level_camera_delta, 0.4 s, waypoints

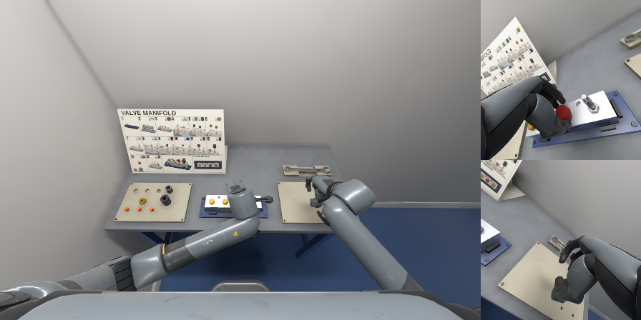R 270 605 308, 0 100 -1, -1 1 100, 16, tips 17 24 107, 26 69 109, 6 44 75, -13 40 66. L -4 664 324, 1 100 0, 28 0 -96, 36, tips 17 -21 123, 26 -73 125, 6 -73 125, -13 -40 66. Base. Head 0 52. Camera 752, 0 78 62, 100 0 0

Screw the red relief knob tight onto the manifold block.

R500500500500500500501t500500500i500500500m500500499r500500500 L501499500500427502499t500500500i500500500m500500500r500500499 B500500500 E500500
